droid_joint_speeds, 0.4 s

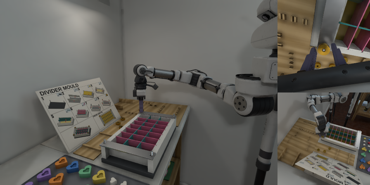R joints 55 95 -78 99 -82 101 -161, 747 -49 93, 0 1 -100, -44 90 1, 38. Torso joints 579. Base. Camera 401 711 397, 42 -88 -24, -91 -42 -3

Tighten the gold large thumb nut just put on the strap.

[0.00, 0.00, 0.00, 0.00, 0.00, 0.00, 0.00, 0.76, 0.000, 0.000, 0.000, 0.000]
